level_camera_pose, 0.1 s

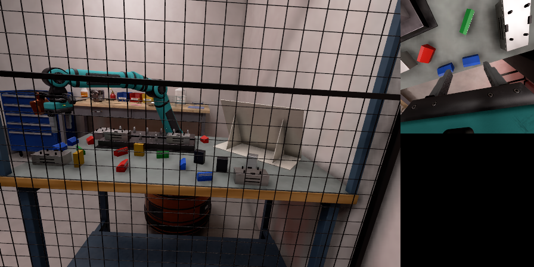R -624 238 872, 0 100 1, -11 1 -99, 73. Base. Camera 346, 1 25 97, 100 -6 0
R344559468500600501489501401073 B500500500

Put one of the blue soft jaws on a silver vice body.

R341564466500600500489500401073
